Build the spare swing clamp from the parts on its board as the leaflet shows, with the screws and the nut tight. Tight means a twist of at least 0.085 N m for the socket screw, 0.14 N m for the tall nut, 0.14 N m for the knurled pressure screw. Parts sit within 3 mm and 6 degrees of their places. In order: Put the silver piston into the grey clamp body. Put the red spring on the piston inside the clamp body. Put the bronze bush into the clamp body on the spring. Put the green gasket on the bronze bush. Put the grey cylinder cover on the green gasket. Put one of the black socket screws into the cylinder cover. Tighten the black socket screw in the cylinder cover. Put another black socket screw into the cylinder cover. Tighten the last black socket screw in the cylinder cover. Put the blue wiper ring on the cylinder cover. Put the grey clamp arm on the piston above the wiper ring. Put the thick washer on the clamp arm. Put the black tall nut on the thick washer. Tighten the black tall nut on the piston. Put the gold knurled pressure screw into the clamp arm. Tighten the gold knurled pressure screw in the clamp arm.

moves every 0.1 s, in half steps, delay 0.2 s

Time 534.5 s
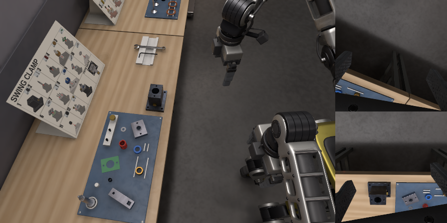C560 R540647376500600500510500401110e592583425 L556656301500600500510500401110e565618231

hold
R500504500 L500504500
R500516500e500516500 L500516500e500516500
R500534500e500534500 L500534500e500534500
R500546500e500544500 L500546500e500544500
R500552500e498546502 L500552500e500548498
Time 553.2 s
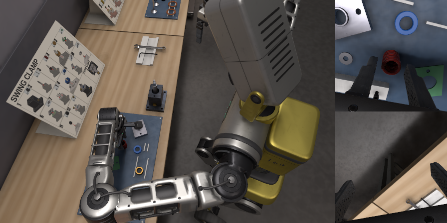C560 R537671445500600500435500424110e608630452 L449718341500600500486500401041e458644272

L500500500500500500460
hold
hold
hold
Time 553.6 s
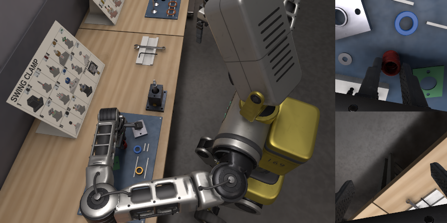C560 R537671445500600500435500424110e608630452 L449718341500600500486500401027e458644272

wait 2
L503464507
L510430518
L528422546500498500500
L544432575500496500500
L550436588500496500500e501462581
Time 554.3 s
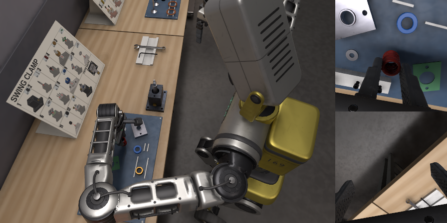C560 R537671444500600500435500424110e608630452 L451708344500600500487500401027e458639276

L552436588e506462584
L552438588500498500500e512468585
L550438588500496500500e520468588
L550438588500496500500e528466587
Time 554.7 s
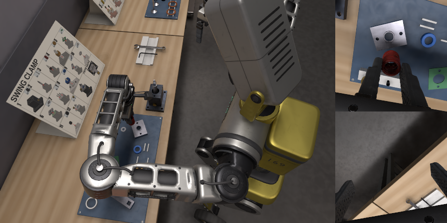C560 R537671445500600500435500424110e608630452 L462694364500600500489500401027e459632294

L552438588502496500500
L552440590502496500500
L548446588
L542478573500498500500
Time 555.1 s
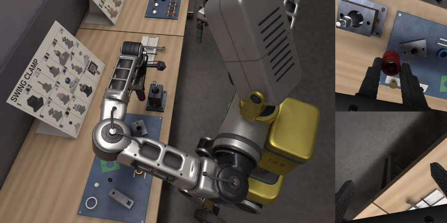C560 R537671445500600500435500424110e608630452 L473680383500600500492500400027e467625314

L532508555
L518514531
L505506511
hold
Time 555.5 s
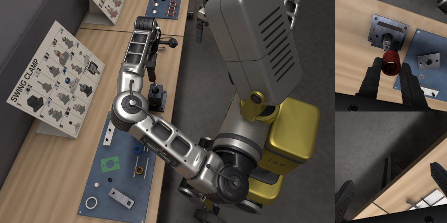C560 R537671445500600500435500424110e608630452 L481677398500600499493499400027e474625327

hold
L500518498
L500536498
L498544500
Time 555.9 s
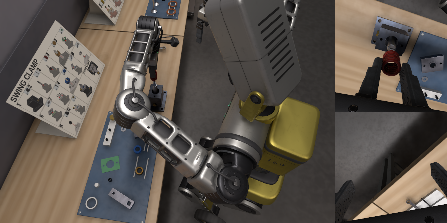C560 R537671445500600500435500424110e608630452 L481677399500600500494500400027e474626327

L498546500
L500550500
L500548500
L500548500
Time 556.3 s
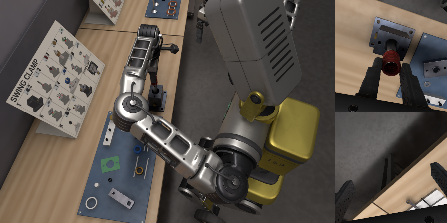C560 R537671445500600500435500424110e608630452 L481687398500600500493500400027e472631327

L500548500
L500550500
L500548500
L500540500
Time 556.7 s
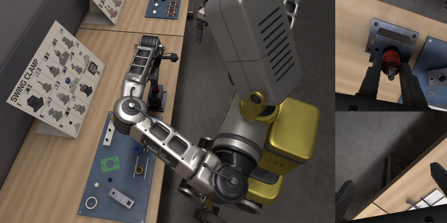C560 R537671445500600500435500424110e608630452 L481698398500600500493500400027e471636327

L500530500
L500516500
hold
hold
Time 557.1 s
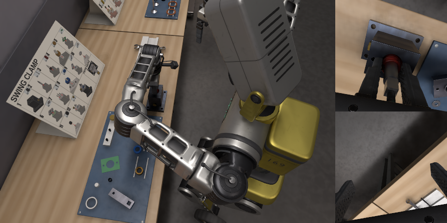C560 R537671445500600500435500424110e608630452 L481707398500600500493500400027e471640328

hold
L500498500500498500512
hold
hold
hold
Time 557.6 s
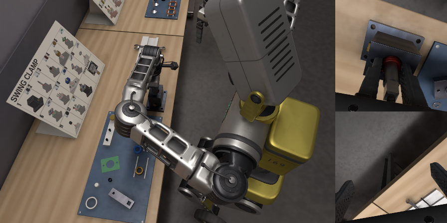C560 R537671445500600500435500424110e608630452 L481707398500600500494500400039e471640328

L500488500
L500466500e502476498
L500444500
L500426500
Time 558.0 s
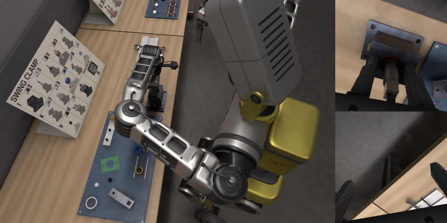C560 R537671445500600500435500424110e608630452 L481705398500600500494500400039e471638328

L500424500
L500436500
L500458500
hold
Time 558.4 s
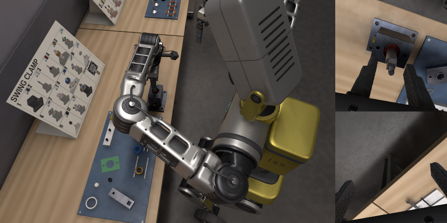C560 R537671445500600500435500424110e608630452 L481689398500600500494500400039e472630327

L500498500
hold
hold
L493488467500502500500
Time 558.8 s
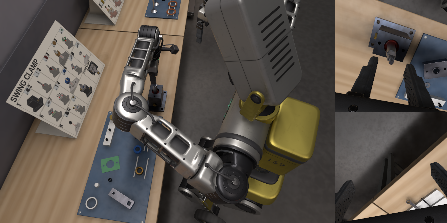C560 R537671445500600500435500424110e608630452 L481685398500600500494500400039e472629327

L486482429
L481500406500502500500
L481526396500502500503
L481542392500502498500e462508396
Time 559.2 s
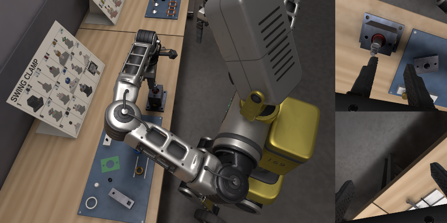C560 R537671444500600500435500424110e608630452 L479684385499600500493500400039e466627314

L481546390498504498500
L481544392498504500500
L481546392
L481546392498502500500
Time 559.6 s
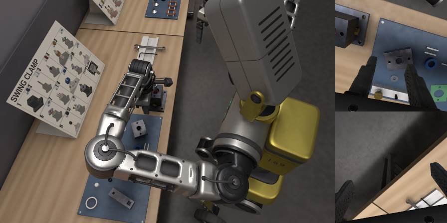C560 R537671445500600500435500424110e608630452 L475693362500600501491500400042e459630291

L481544392498504500500
L481544394e514524391
L479544394500502500500e525522395
L479544394
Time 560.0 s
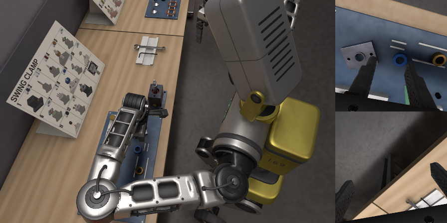C560 R537671445500600500435500424110e608630452 L470703338500600500489500401042e460636267

L482544400498502500500
L488548430498502500500
L493546463498502500500
L498528486
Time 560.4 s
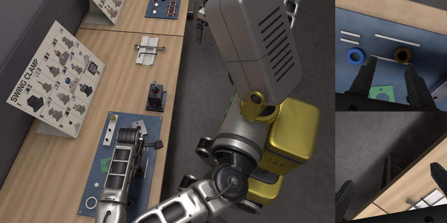C560 R537671444500600500435500424110e608630452 L467714317500600501487501401042e468642247

L499508496
L500500500500500500500
L500500500
L500502500
L502516500
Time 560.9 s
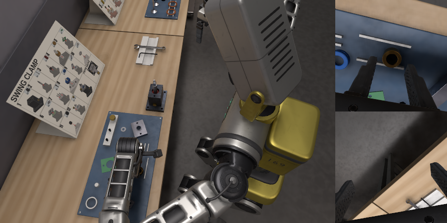C560 R537671445500600500435500424110e608630452 L466717315500600500486500401042e468644245

L502530498
L500530498
L500524500
hold
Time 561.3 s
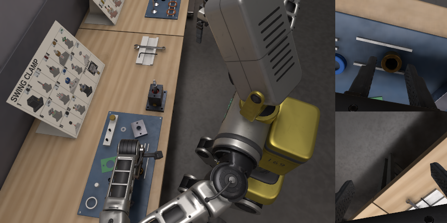C560 R537671445500600500435500424110e608630452 L467722315500600500486500401042e468646246

L500504500
hold
L500500500500500500460
L500500500500500500460
L500500500500500500469
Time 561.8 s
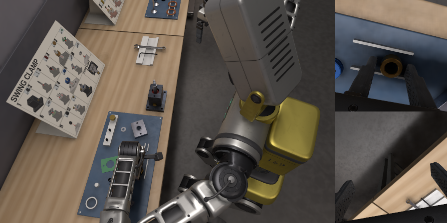C560 R537671445500600500435500424110e608630452 L467724315500600500486500401042e468647246

hold
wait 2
L503466510
L505434523e494468513
L508418544500498500500
